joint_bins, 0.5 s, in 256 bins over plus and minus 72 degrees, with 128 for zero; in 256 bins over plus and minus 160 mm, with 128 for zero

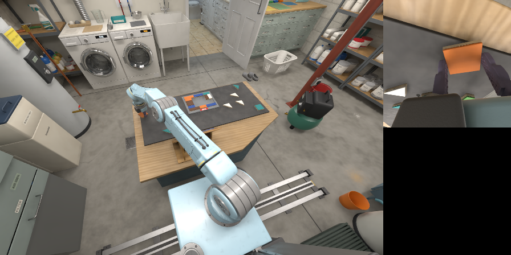R joints -18 79 12 35 -35 79 -116, 729 257 30, 0 0 -100, 88 48 0, 50. Torso joints 595. Base. Camera 10 161 744, 57 -19 -80, -32 -95 0

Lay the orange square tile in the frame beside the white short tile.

134 117 126 146 132 120 144 157 128 128 128 128
